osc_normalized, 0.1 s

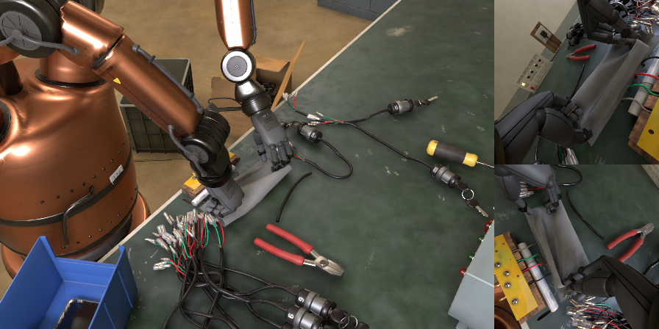R 447 97 26, -61 0 -79, 76 26 -59, 0, tips 13 39 105, 23 41 105, 2 39 106, -11 38 103. L 464 258 14, 2 0 -100, -97 26 -2, 24, tips 13 -21 104, 17 -58 105, 3 -57 105, -11 -58 103. Camera 933 -371 755, -47 55 -69, 79 61 -5

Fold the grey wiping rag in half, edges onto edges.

[0.003, -0.002, -0.011, 0.000, 0.000, 0.000, 1.00, 0.000, 0.000, 0.000, 0.000, 0.000, 0.000, 0.000, 0.000, 0.000, 0.000, 0.000, 0.000, 0.000, 0.000, 0.000, 0.000, 0.000, 0.000, 0.39, 0.000, 0.000, 0.000, 0.000, 0.000, 0.000, 0.000, 0.000, 0.000, 0.000, 0.000, 0.000]
